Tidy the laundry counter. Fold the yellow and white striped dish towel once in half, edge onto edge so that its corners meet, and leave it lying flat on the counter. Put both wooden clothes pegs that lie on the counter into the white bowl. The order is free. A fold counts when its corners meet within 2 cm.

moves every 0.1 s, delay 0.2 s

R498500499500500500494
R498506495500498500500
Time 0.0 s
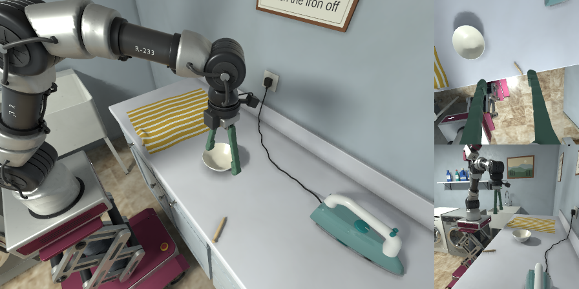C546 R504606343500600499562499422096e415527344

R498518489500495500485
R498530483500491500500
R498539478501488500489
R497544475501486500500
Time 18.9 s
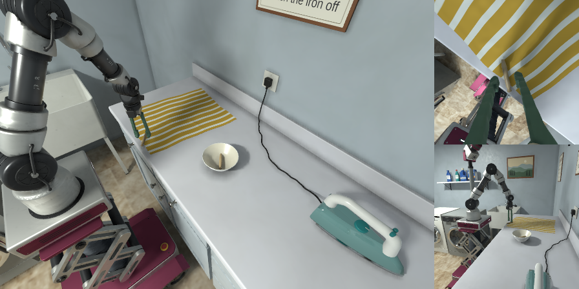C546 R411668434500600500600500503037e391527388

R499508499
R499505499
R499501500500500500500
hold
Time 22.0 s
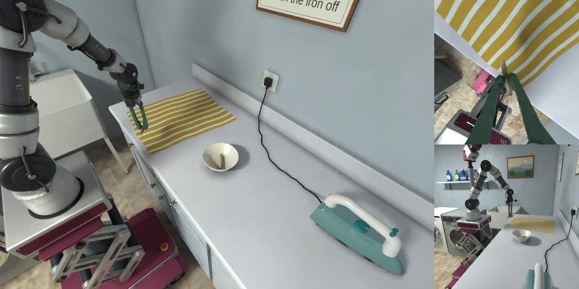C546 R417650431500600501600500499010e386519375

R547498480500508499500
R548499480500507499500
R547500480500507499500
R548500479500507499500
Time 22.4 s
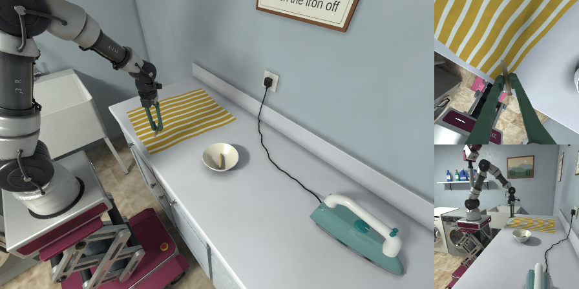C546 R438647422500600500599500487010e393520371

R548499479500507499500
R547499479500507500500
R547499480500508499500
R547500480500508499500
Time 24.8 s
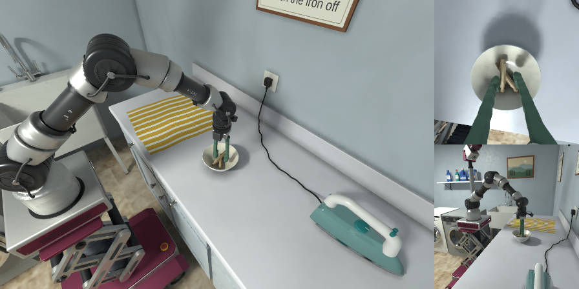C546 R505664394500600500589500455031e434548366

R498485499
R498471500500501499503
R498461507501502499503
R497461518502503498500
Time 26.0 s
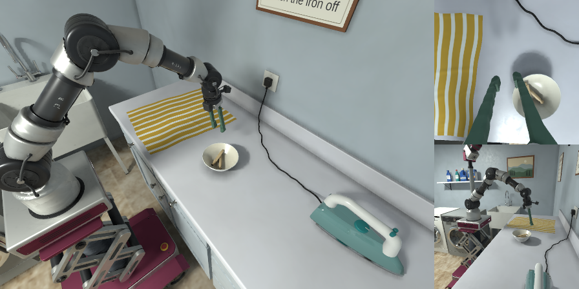C546 R503647427516598515577497436030e422540376

R502507550510511492500
R508511547509511492500
R512514541506507495500
R514516533
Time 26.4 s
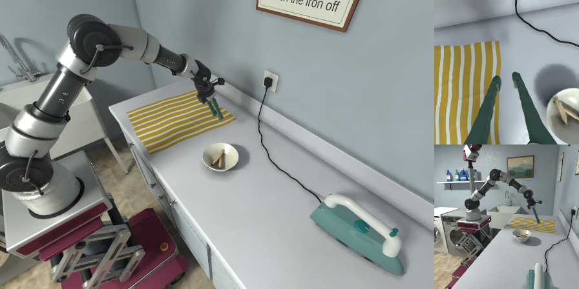C546 R503649450530592524566499424026e418543388

R518517526
R520519524
R522521521
R522522517
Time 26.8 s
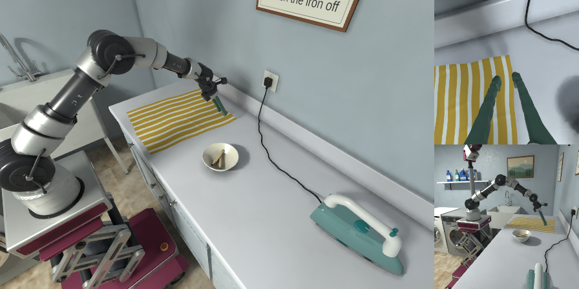C546 R510656467535590527561500421026e421555399

R520519513
R515514509
R506507503
hold
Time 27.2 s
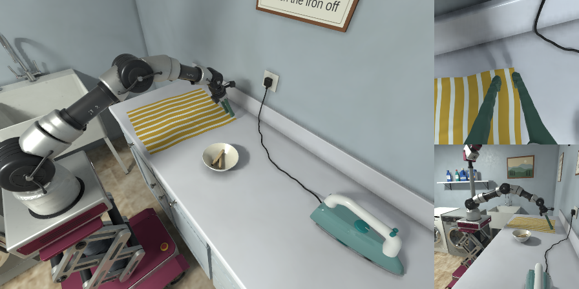C546 R520666476535590526561500421026e429574405

hold
hold
hold
R497499498
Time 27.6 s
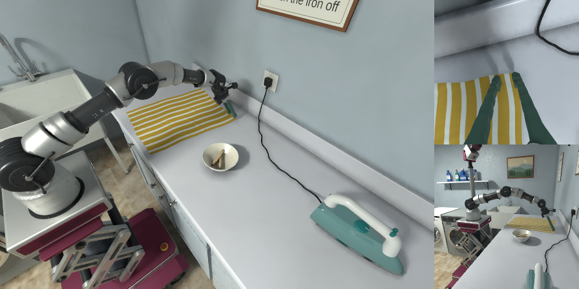C546 R523667477536590527561500421026e431579406

R497499498
hold
hold
hold
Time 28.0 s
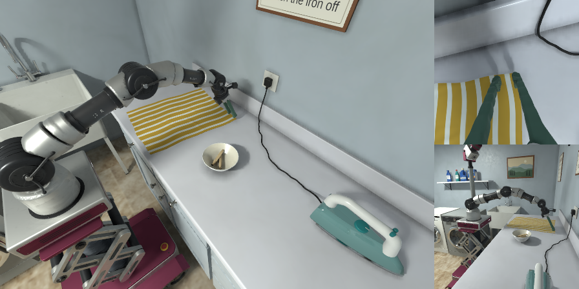C546 R523668478536589527561500421026e431579406

hold
R497501498
R497504498
R497505498
R497504498501500500500
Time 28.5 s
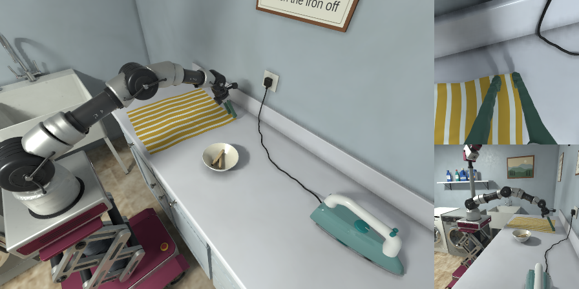C546 R523668478536589527561500421026e431580406

R497504498
R497505498501500499500
R497505498
R497504497
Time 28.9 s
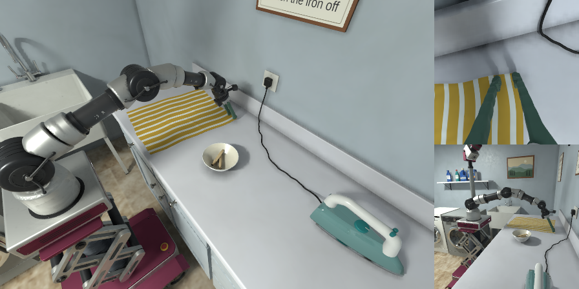C546 R523671478536589528561500421026e431581406

R497504497
R497499497
hold
hold
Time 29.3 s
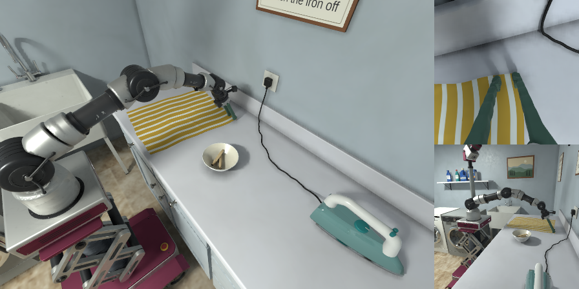C546 R523672478536589528561500421026e431582406

hold
hold
hold
hold
R496500497
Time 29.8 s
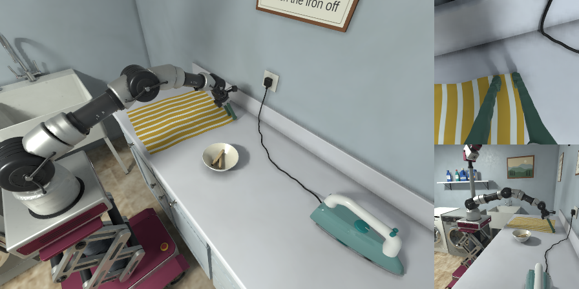C546 R523672478536589528561500421026e431582406

R496501497500500500493
R495501499
R494501500500500501486
R494501501
R494501501500500500494
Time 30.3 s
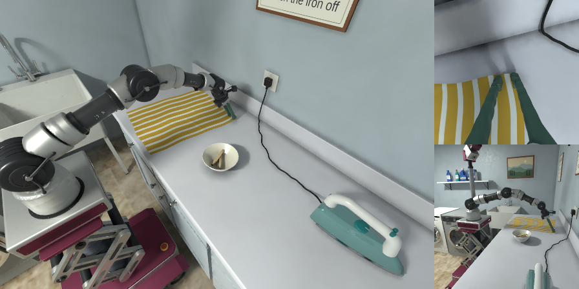C546 R523672479536589528561500421015e431582407

R493502501
R493502501500500500495
R493502500
R494502499
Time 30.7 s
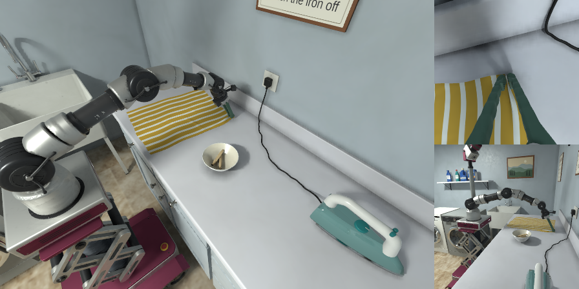C546 R522672481536589528561500421002e431583408

R495503498
hold
hold
hold
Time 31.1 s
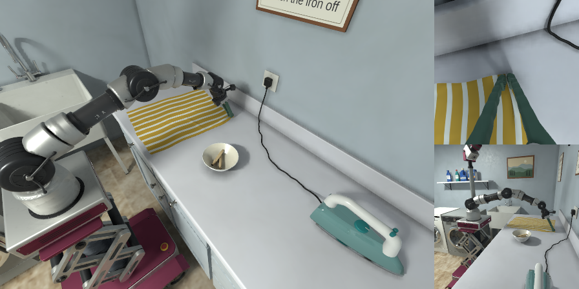C546 R521672482536589528561500421001e430583408

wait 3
R488491492498495500500
R479483487496490501500
R473473482493487501500
R471469480492484501500
R469466480491483502500
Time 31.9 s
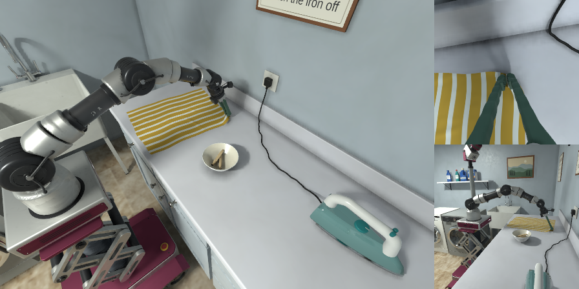C546 R516668479533590528569497427001e429576407

R470464481491483502500
R471464481491483502500
R471465482491483501500
R474470484492483501500
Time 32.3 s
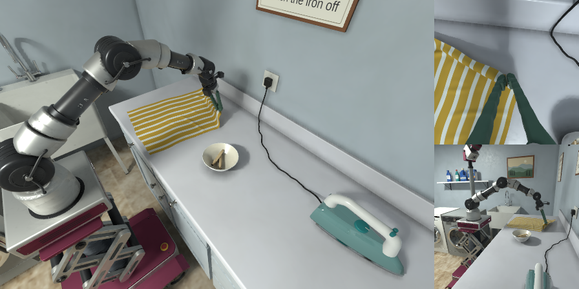C546 R503653471525594524585490447001e423558400

R478474485493483501500
R480478486495483501500
R481480487495482500500
R480480488495481500500
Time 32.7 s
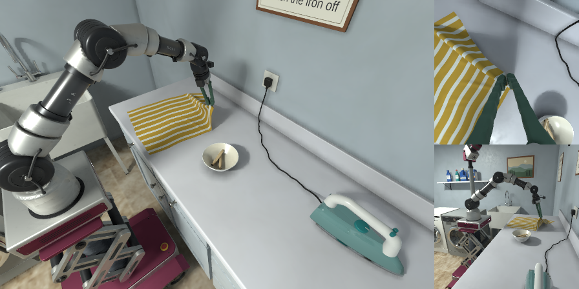C546 R493641465519596519595487472001e418547394

R480480487495481500500
R481481487496482501500
R480481486495482501500
R481482487495482500500
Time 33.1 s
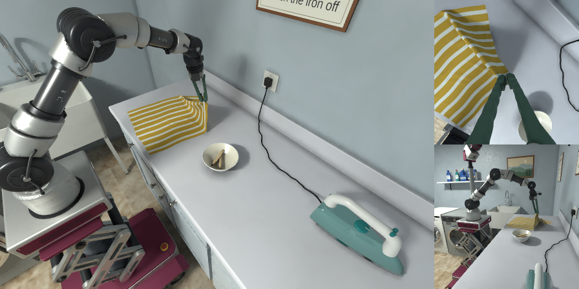C546 R485633460514598517599486500001e414539388

R480483488495482500500
R480485488495482500500
R481487486495482500500
R480489487496482500500
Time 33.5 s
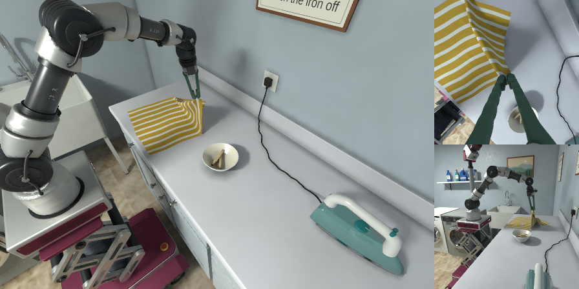C546 R477625455510599513595487528001e411534382

R479491487495481501500
R480492486496481500500
R479495485496482500500
R476498485497482501500
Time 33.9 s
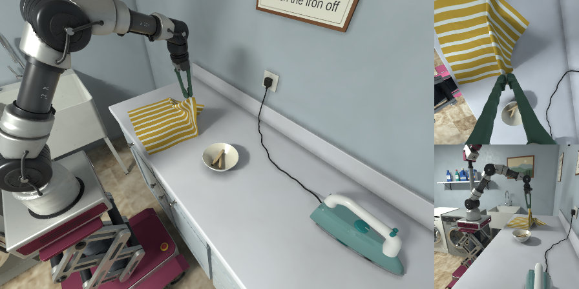C546 R468621449507599508583490554001e407529378

R475501484497482501500
R475504483498481501500
R474507484498481501500
R474511483498481502500
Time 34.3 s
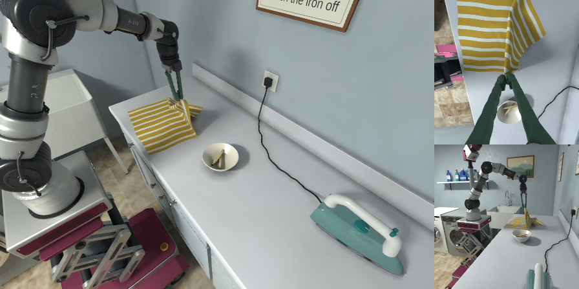C546 R459621443505600506565493575001e402525373

R474513484498482501500
R475514483498482501500
R474514483497481501500
R475515484498481501500
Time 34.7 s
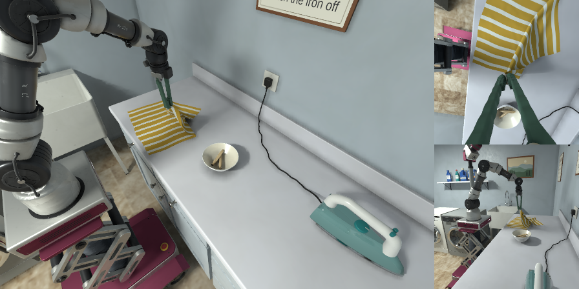C546 R448627436502600504541496591001e398521368

R476518484498482501500
R476521484499484501500
R475524483499485501500
R473530483500485500500
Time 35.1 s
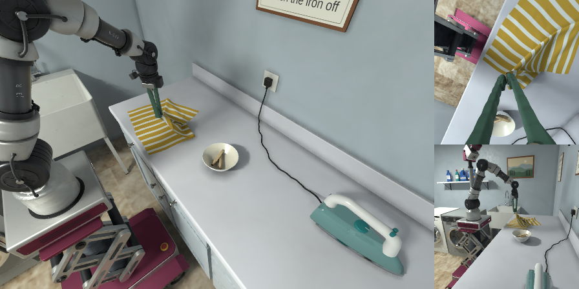C546 R437635429500600500514500599001e395519365

R473534483500486500500
R475536484500487500500
R478537486500488500500
R482535488500491500500
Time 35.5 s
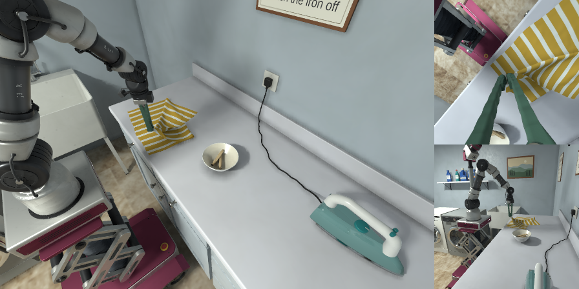C546 R426649422500600499493501600001e395519365

R486531491500494500500
R489528493501496500500
R492524495500497500500
R496514497
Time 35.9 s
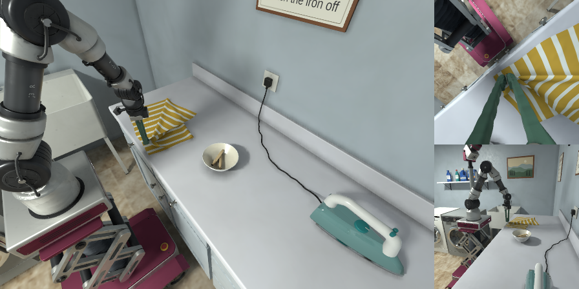C546 R419664418500600499480501598001e400523371

R498504499
hold
hold
hold
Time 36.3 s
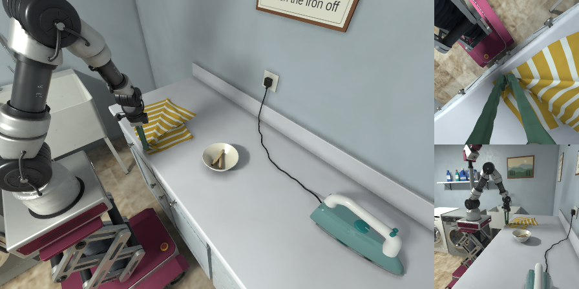C546 R418670417500600499478501598001e403526375

hold
hold
hold
hold
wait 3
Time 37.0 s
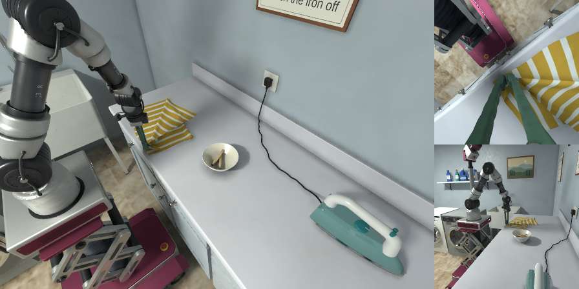C546 R418670417500600499479501598001e403526375

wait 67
R503501500
R507502502
R509502503
R508501503
R504501501
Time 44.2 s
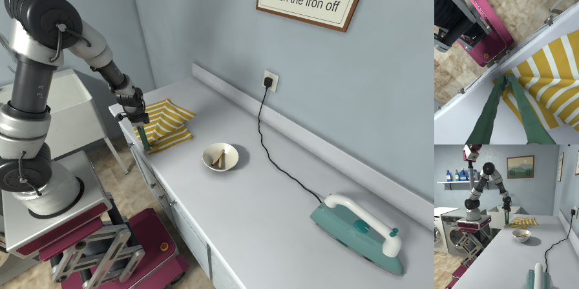C546 R419670418499600499478501598001e404527375

hold
hold
hold
hold
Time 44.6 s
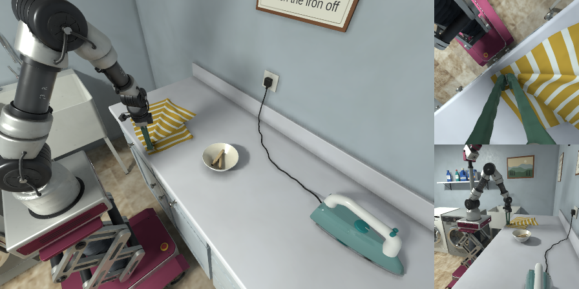C546 R422671419499600499479501598001e406528376

hold
hold
hold
R499499499501500500500
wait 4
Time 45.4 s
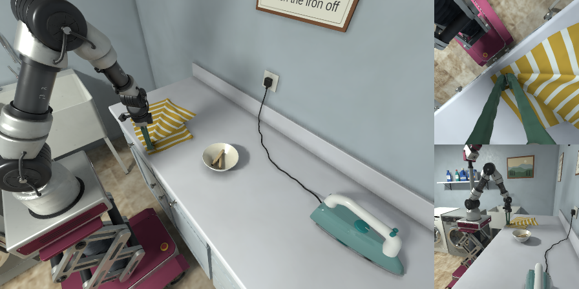C546 R422671419499600500479500598001e406528375

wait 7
R506489504
R513477509
R520467513
R525461517e509504496
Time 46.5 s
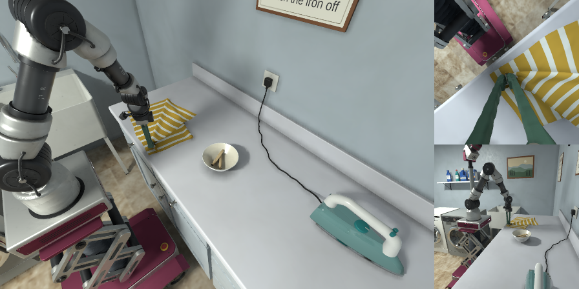C546 R424668420500600500478500598001e406527374

R528459519500501500500
R529459519500502500500
R530461519500505500500
R532462520500508500500
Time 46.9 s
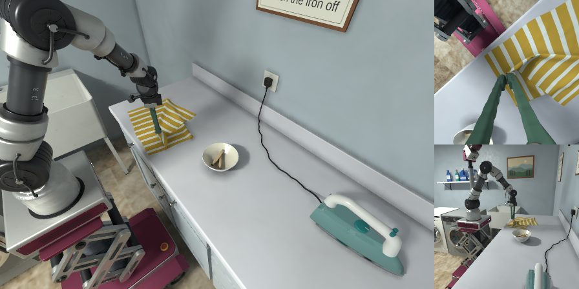C546 R436651428499600500480500598001e404524368

R533464521500509499500
R534465521501509499500
R533466520501510499500
R531468519501509499500
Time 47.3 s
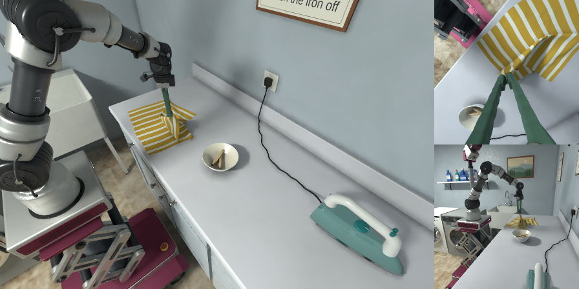C546 R450635437500600500491500600001e406526369

R525474516500507499500
R517482510500505500500
R508491504500503500500
hold
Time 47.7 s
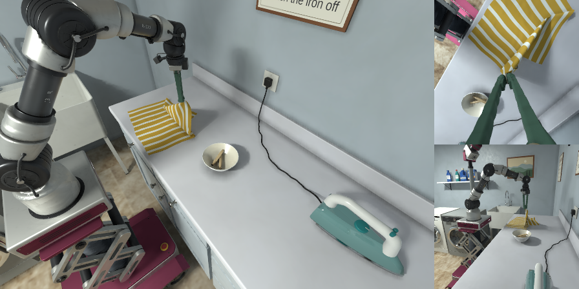C546 R463622445500600500503500600001e411530373

R499499499
hold
hold
hold
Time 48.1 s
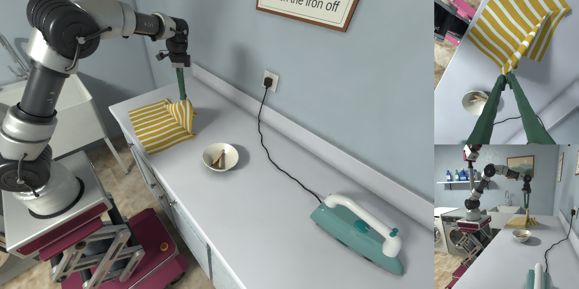C546 R465621445500600500504500600001e412531374

R498499499
hold
hold
hold
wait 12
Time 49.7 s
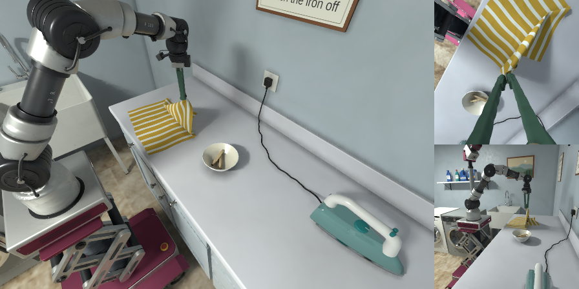C546 R465621446500600500504500600001e412531374

hold
hold
hold
hold
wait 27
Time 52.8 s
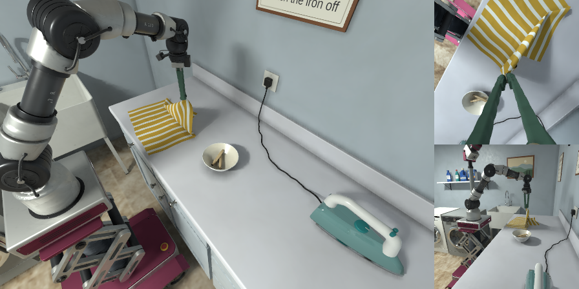C546 R465621446500600500504500600001e412531374

hold
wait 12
R489504493500498500500
R479511486500496499500
R469516480501494499500
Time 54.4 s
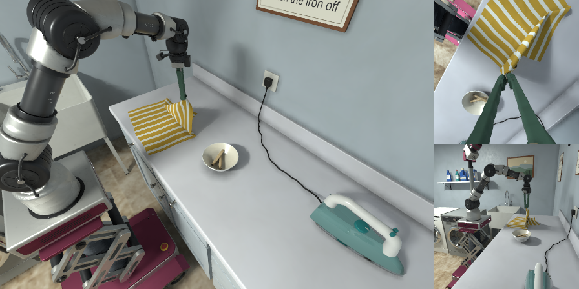C546 R464621445500600500504500600001e412531374

R463519477501493500500
R462523476500493501500
R463526477499492501500
R466528479500493500500
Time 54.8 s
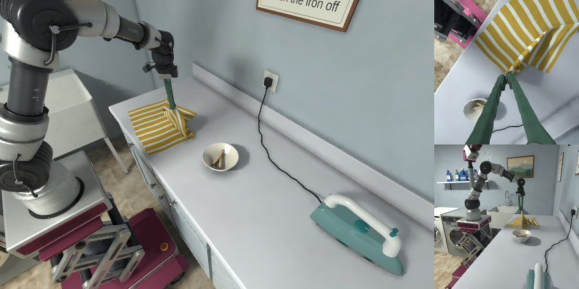C546 R451630437501600501495499600001e405525368

R469529480500495500500
R471531481500495501500
R474533483500495501500
R477534485500496500500
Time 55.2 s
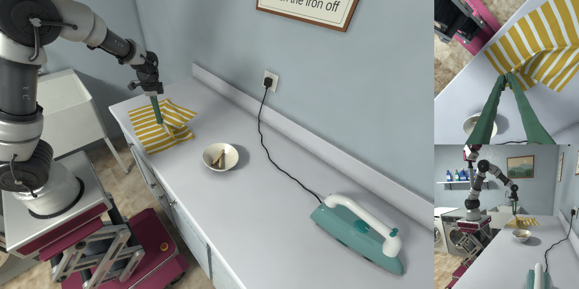C546 R436643428501600500486500599001e400521365

R480533487500497500500
R483531490500498500500
R486530491500499500500
R488526493500499500500
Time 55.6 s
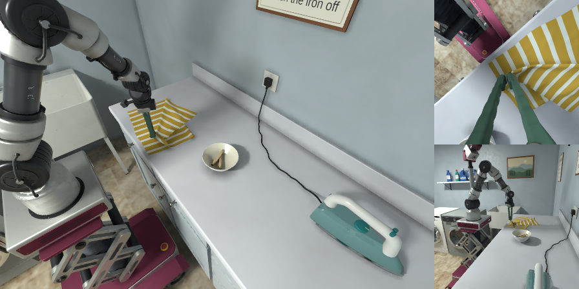C546 R427658422500600500480500598001e402523368

R491522495
R495512497
R497503498
hold
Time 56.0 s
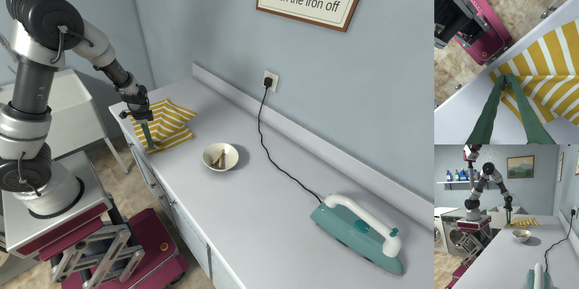C546 R423669420500600500479500598001e405527374

R499499499
hold
hold
hold
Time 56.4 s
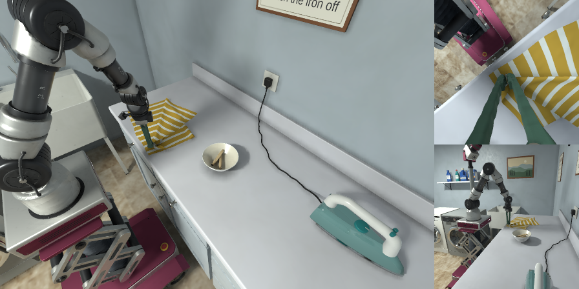C546 R423669420500600500479500598001e405527375

hold
hold
hold
hold
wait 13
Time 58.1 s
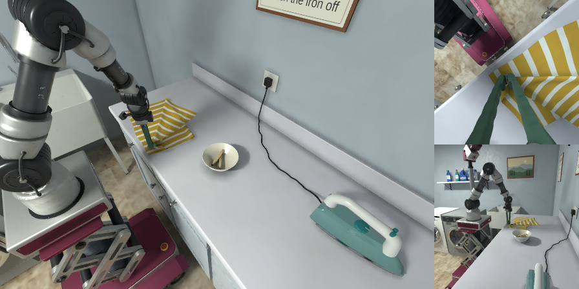C546 R423669420500600500479500598001e405527375

hold
hold
hold
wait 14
R497502498
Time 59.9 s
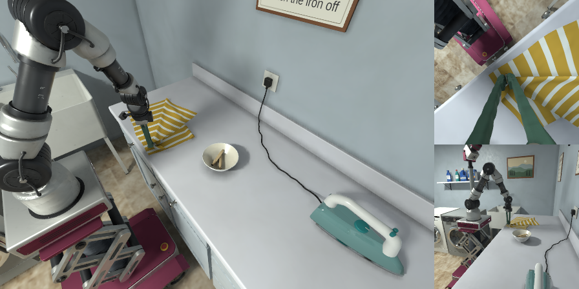C546 R423669420500600500479500598001e405527375

R496505496500499500518
R497504497
hold
hold
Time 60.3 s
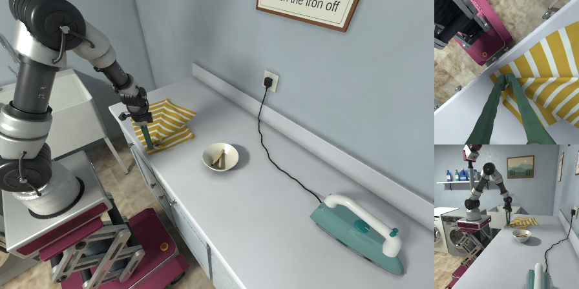C546 R422671419500600500479500598007e405527376

R499499499500500500535
R498499501
R498498504500500500536
R497498505499500499500
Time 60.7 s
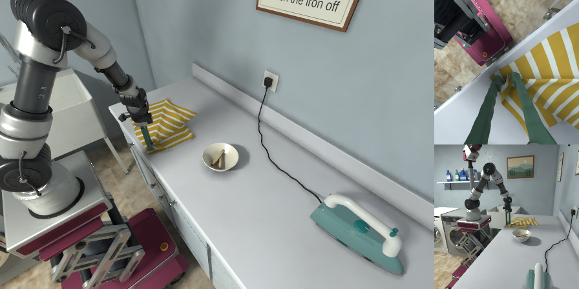C546 R422671419500600500478500598034e405528376

R497499505498500499500
hold
R499500500499500500495
R500500496
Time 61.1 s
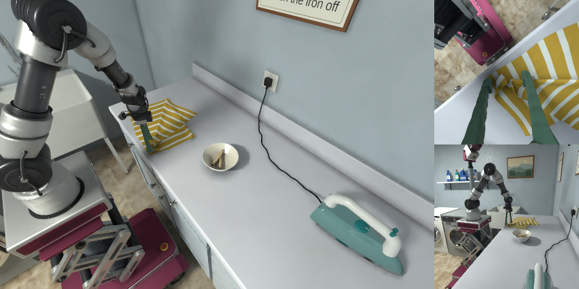C546 R422671421501600499478502598070e405528378

R501500492500500500487
R502500488
R503500484500500499490
R503500482
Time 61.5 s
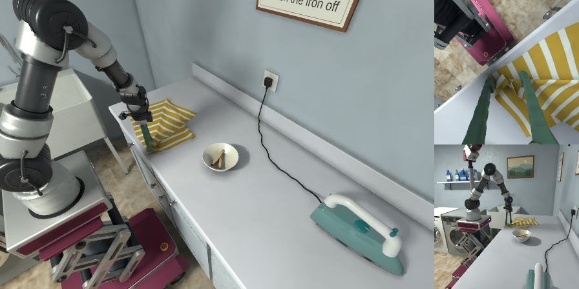C546 R422671420500600498478502598057e405528377

R503500482500500500493
R503500484
R502500487
R500500492
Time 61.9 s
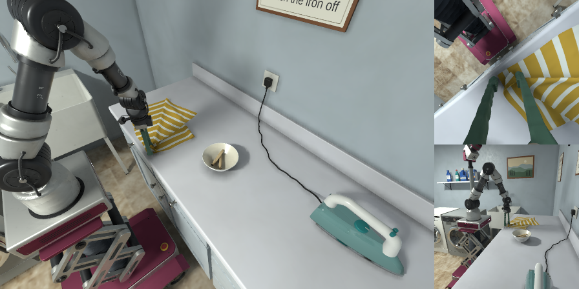C546 R424671413501600498478502598040e405527374

hold
hold
hold
hold
